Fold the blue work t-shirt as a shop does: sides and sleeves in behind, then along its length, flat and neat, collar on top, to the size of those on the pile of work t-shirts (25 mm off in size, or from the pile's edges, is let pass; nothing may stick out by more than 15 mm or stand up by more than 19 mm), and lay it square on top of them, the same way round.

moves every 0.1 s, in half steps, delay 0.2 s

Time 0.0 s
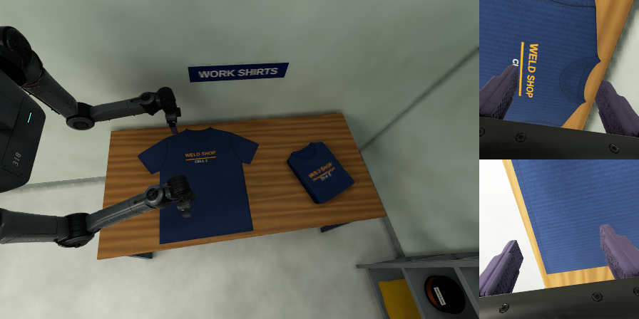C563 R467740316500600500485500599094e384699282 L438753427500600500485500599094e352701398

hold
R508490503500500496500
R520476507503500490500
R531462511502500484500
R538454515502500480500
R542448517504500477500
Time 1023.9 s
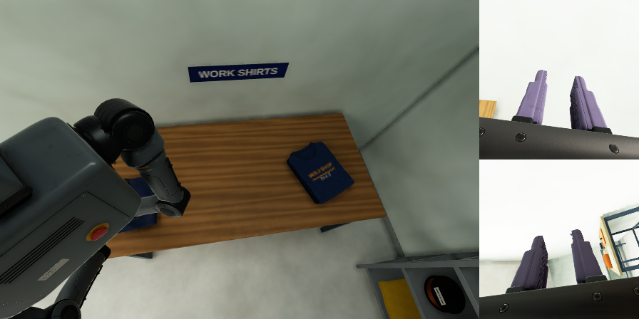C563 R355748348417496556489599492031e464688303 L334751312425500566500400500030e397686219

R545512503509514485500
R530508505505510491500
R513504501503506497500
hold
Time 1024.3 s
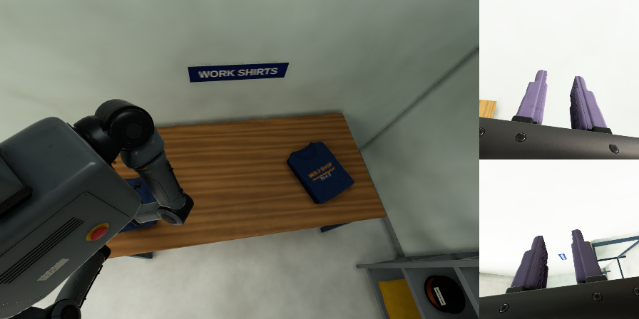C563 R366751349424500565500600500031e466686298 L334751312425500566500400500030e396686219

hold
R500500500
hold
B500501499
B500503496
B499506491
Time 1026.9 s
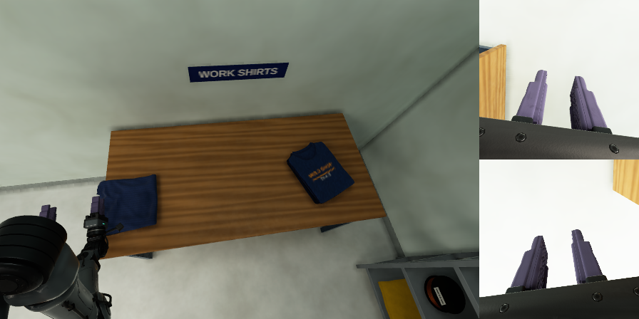C563 R366751321485500599500600500031e406686216 L318751314485500599500400500030e302686203

B499560417
B498561416
B498562415
B499562415
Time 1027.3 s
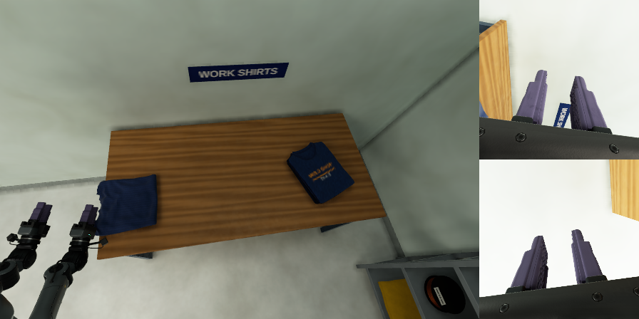C563 R362751312510500599500600500031e374686200 L313751317510500599500400500030e270686214

B499562415
B499562415
B498562415
B498561416
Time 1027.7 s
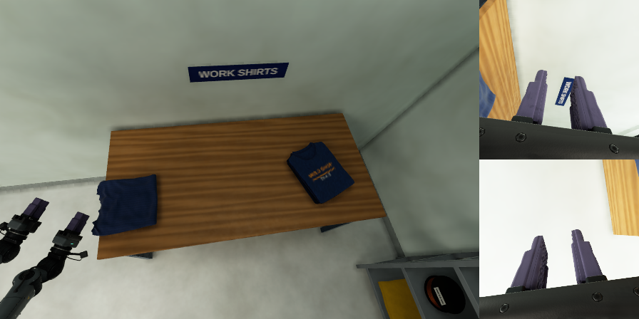C563 R355751304536500593500600500031e337686193 L309751322536500593500400500030e240686234

B499561417
B499560419
B498558420
B498557421
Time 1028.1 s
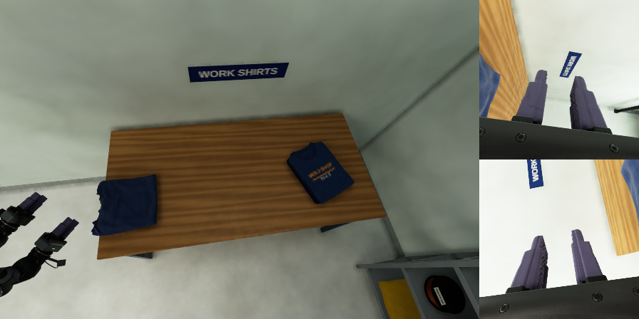C563 R346751299558500581500600500031e301686195 L306751327559500581500400500030e218686259

B499556423
B499554427
B498552429
B498549432
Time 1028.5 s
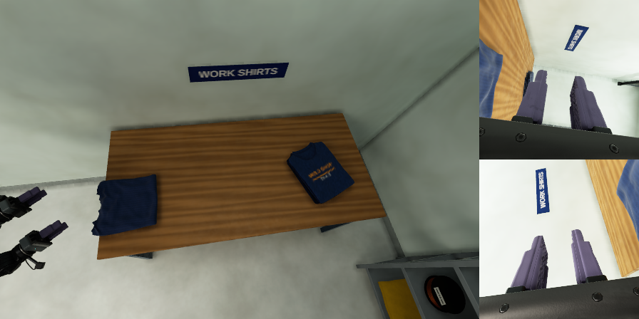C563 R337751296576500565500600500031e269686206 L305751333576500565500400500030e203686288

B498547434
B498545438
B498543441
B498540446
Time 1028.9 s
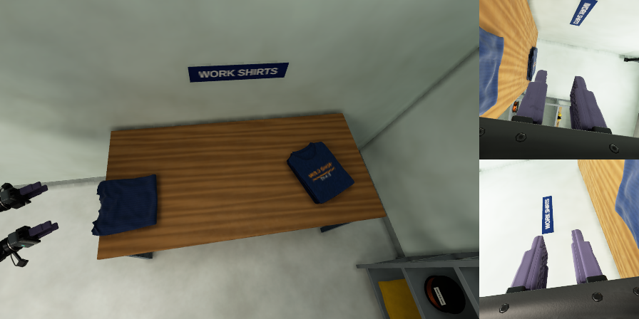C563 R329751294588500548500600500031e244686220 L306751337588500548500400500030e196686314

B498537450
B498534453
B498531457
B498528462
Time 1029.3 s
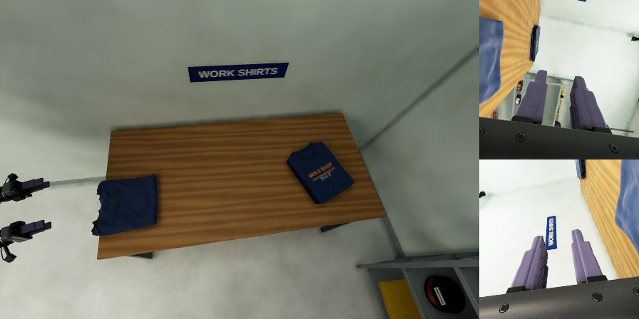C563 R322751295594500533500600500031e227686235 L306751341595500533500400500030e194686335

B498524467
B499521471
B499517476
B499514481
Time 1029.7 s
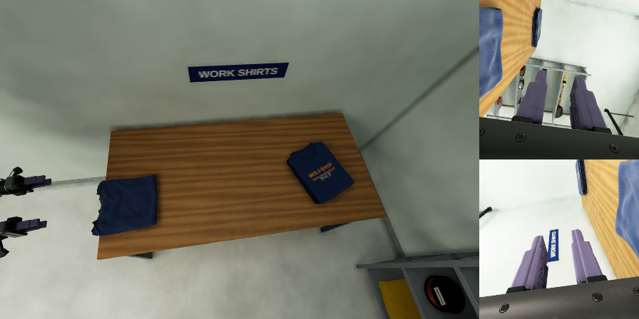C563 R318751296598500522500600500031e217686247 L307751344598500522500400500030e195686349

B499510486
B499507490
hold
hold
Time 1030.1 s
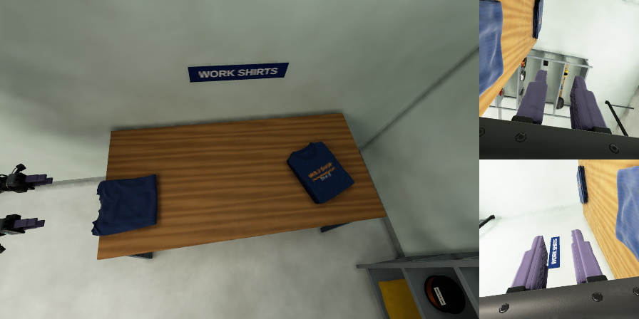C563 R316751297599500516500600500031e213686252 L308751345599500516500400500030e196686356

hold
hold
hold
hold
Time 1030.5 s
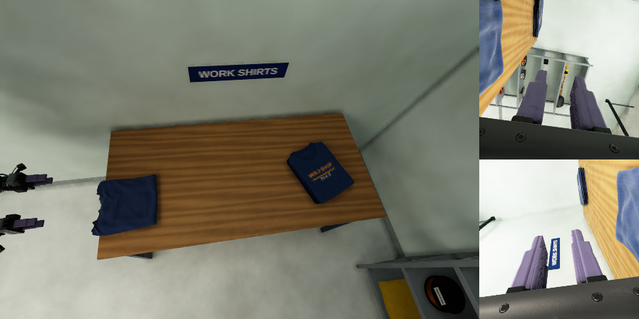C563 R316751297599500516500600500031e213686252 L308751345599500516500400500030e196686356

R500506500e500506500 L500506500e500506500
R500516500e500516500 L500516500e500516500
R500524500e500526500 L500524500e500526500
R500532500e499534498 L500532500e498534501
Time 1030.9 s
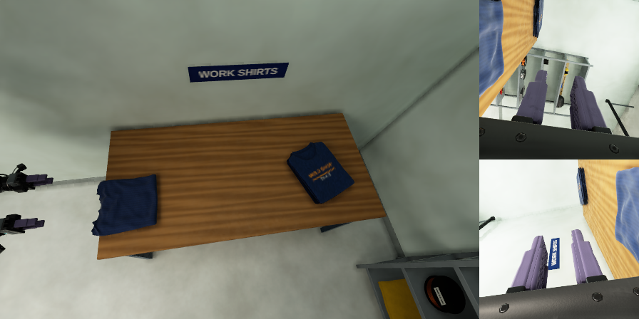C563 R316752297599500516500600500031e213687252 L308753345599500516500400500030e196687356

R500540500e500540500 L500542500e500540500
R500548500e503544503 L500548500e506544498
R500552500e507544506 L500552500e509544496
R500546500e503542503 L500546500e506542498
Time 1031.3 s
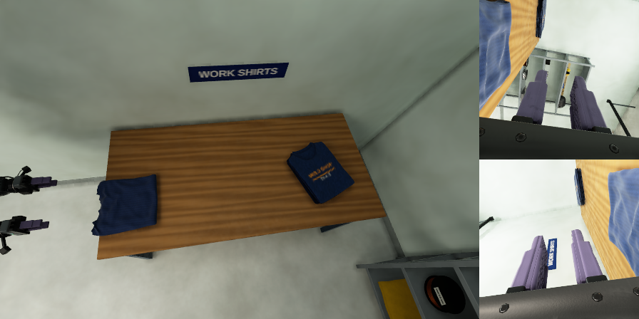C563 R315761297599500516500600500031e213696252 L308762345599500516500400500030e197696355

R500542500e500540500 L500540500e500540500
R500540500e500540500 L500540500e498540501
R500540500e500540500 L500542500e500540500
R502538499e499540498 L500538500e498540501
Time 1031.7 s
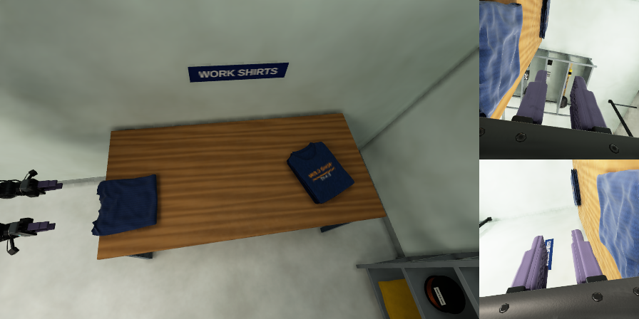C563 R315771297599500516500600500031e214705253 L308771345599500516500400500030e197705355

R502540499e500540500 L500540500e498540501
R500540500e500540500 L500540500e498540501
R498542501e500540500 L500540500e500540500
R500540500e499540498 L500540500e498540501
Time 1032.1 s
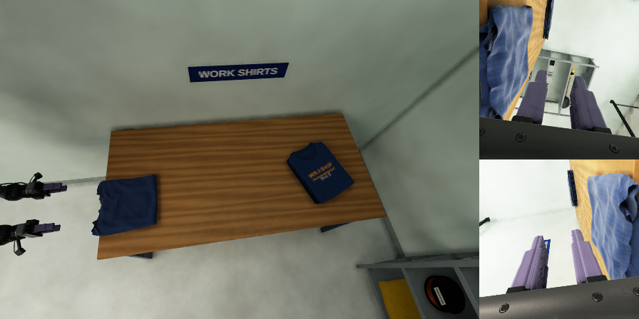C563 R316780297599500516500600500031e214714253 L308780345599500516500400500030e197714355

R500540500e500542500 L500542500e500542500
R500542500e500542500 L500542500e500542500
R500542500e500542500 L500542500e500542500
R500540500e500542500 L500540500e500542500
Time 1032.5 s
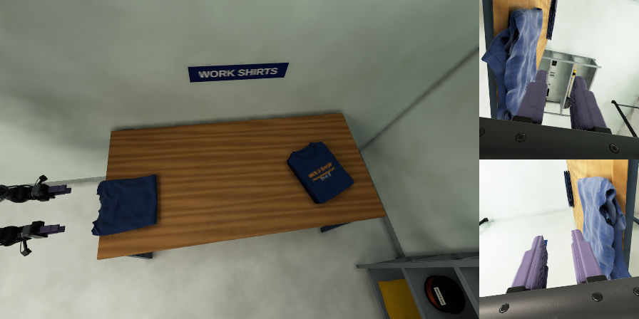C563 R316790297599500516500600500031e214723253 L308790345599500516500400500030e197723355

R500540500e500540500 L500540500e498540501
R500540500e500540500 L500538500e498540501
R500540500e500540500 L500540500e500540500
R500540500e500540500 L500540500e500540500
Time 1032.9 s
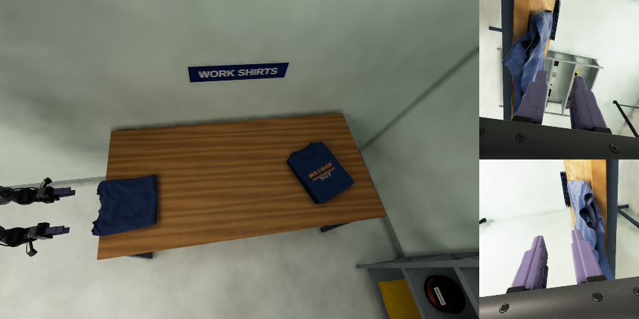C563 R316798297599500516500600500031e214732253 L308798345599500516500400500030e197732355

R500540500e500540500 L500540500e500540500
R500538500e499540498 L500540500e498540501
R500536500e497540499 L500538500e496540502
R500532500e494538496 L500532500e493538503
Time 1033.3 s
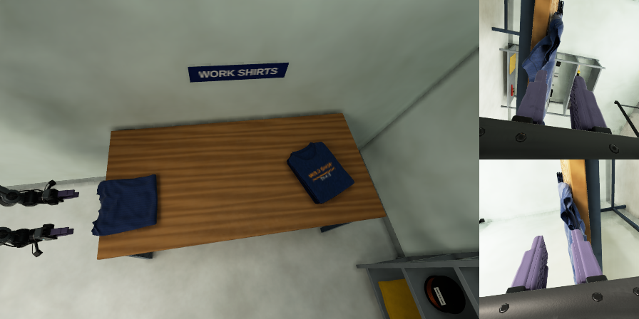C563 R316807297599500516500600500031e214741253 L308807345599500516500400500030e197741355

R500524500e493532494 L500522500e491532504
R500514500e497518497 L500514500e494518502
hold
hold
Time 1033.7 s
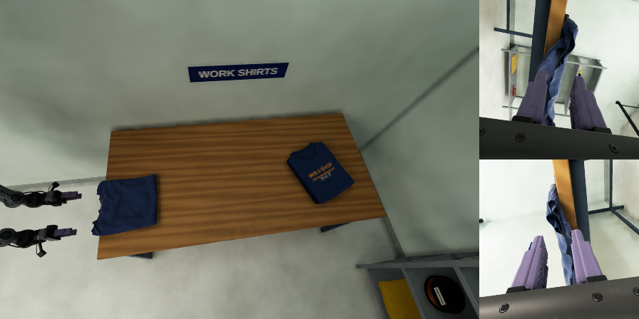C563 R316812297599500516500600500031e213748252 L308813345599500516500400500030e196748356

hold
hold
R505500502500500500516 L505500502500500500517
R511500506500500500537 L512498504500500500537
R517500510 L520498507
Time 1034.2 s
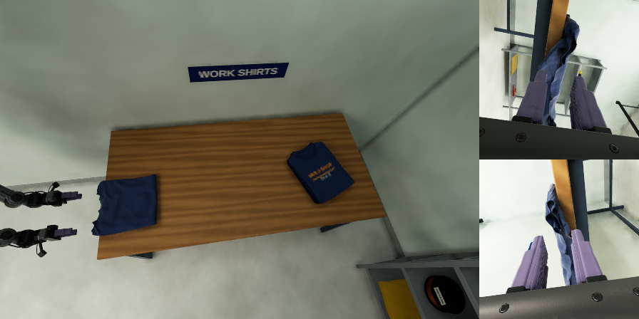C563 R316813297599500516500600500031e213748252 L308813345599500516500400500030e196748356

R520500511500502500540 L525498507500500500540
R522500511500502500540 L524500505500502500538
R523500510500500500540 L524500505500502500526
R527500508 L526500506
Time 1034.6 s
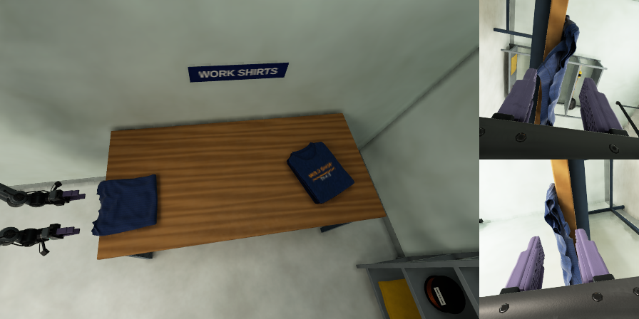C563 R320812299599500515500600500054e216749254 L312812346599500516500400500067e199749357

R528500506 L530500505
R530500505 L530500505
R528500504 L529500503
R528500504 L528500504
